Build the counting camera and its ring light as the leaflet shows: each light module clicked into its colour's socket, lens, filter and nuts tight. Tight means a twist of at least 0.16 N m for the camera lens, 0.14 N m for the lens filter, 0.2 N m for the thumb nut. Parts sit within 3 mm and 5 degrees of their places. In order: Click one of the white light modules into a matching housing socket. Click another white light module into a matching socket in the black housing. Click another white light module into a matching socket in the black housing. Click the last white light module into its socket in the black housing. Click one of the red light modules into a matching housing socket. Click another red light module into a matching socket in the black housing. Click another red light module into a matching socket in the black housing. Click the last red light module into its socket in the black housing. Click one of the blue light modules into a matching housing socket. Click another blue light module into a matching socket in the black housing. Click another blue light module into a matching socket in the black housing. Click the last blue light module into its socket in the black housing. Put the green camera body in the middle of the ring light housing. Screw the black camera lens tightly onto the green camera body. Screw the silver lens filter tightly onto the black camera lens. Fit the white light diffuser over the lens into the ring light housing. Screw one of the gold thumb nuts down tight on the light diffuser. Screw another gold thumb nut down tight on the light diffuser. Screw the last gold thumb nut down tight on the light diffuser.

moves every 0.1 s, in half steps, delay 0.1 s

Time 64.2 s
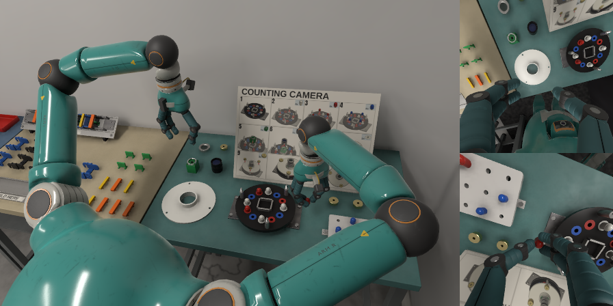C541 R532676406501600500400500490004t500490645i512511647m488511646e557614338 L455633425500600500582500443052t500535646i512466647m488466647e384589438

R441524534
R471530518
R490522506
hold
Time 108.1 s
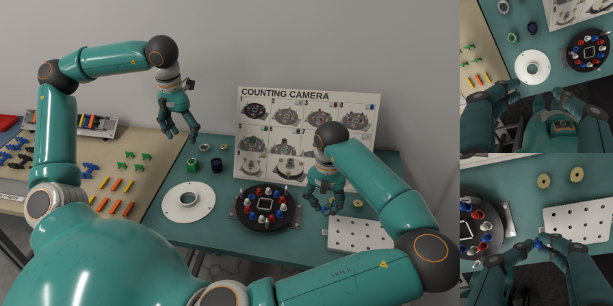C541 R538673394500600500591500459005t500489645i512511646m488510646e563619324 L455632425500600500582500443052t500535646i512466647m488466647e384589438

R393500567501528502500
R392502565500528500500
R392500565500528500500
R395504566503528501500e444490592
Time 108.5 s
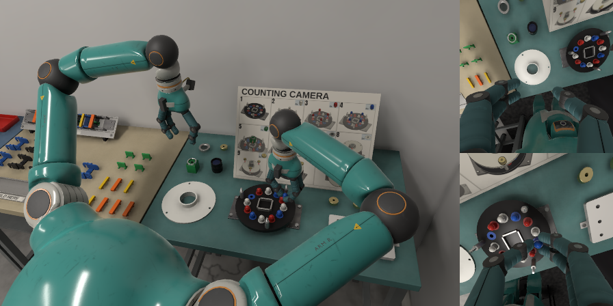C541 R515673408500600499581499441005t500489645i512511646m488510646e555618345 L455633425500600500582500443052t500535646i512466647m488466647e384589438

R405518559503524501500e445496579
R422530549500520500500e451512568
R451538531e470520542
R476536515501504502500
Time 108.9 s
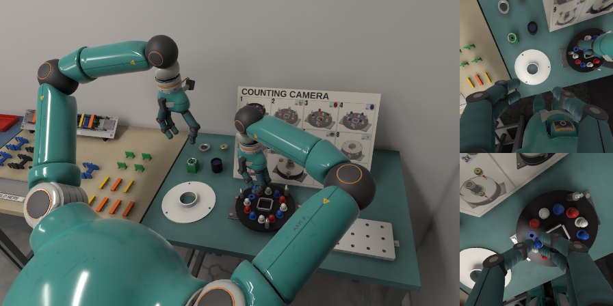C541 R498678418500600499572499430005t500489645i512511646m488510646e544620359 L455633425500600500582500443052t500535646i512466647m488466647e384589438

R493522504
hold
hold
hold
R501506497t500511495i500491497m500492497
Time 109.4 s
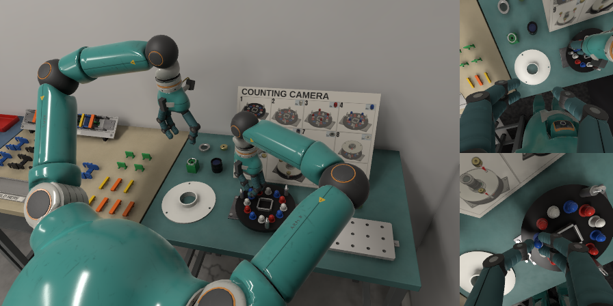C541 R497681419500600500571500430005t500489645i512511646m488510646e544621360 L455633425500600500582500443052t500535646i512466647m488466647e384589438

R500510496t500517491i500486494m500488495
R501514497t500518491i500485494m500486495
R500514500m500486494
R500518500t500516492
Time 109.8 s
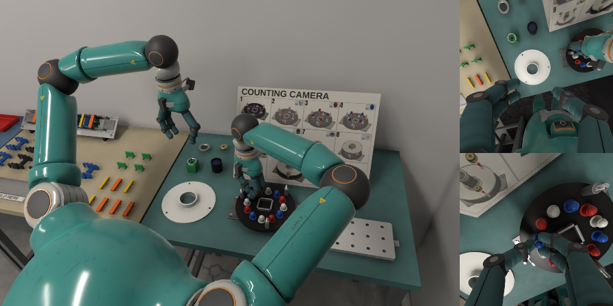C541 R497683418500600500571500430001t500491644i512510646m488509646e544622360 L455633425500600500582500443052t500535646i512466647m488466647e384589438

R502522499
R502524499
R502526499
R502524499
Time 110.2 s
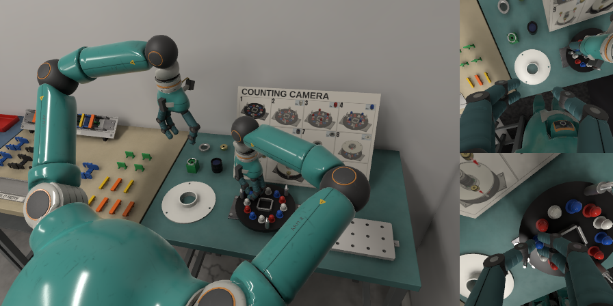C541 R497685419500600500571500430001t500491644i512510646m488508646e544623360 L455633425500600500582500443052t500535646i512466647m488466647e384589438

hold
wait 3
R502512499t500512495i500489496m500490496
R502504499t500510496i500491497m500492497
R502500499t500508496i500492497m500493497
